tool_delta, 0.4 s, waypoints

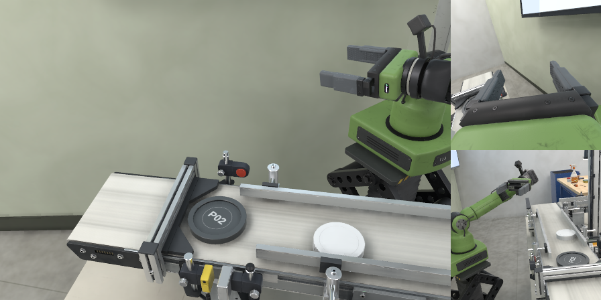R 187 376 725, -77 10 64, 63 -8 77, 94. Camera 618, -5 61 79, 100 7 0

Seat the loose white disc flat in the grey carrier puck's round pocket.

R471446471548488481500
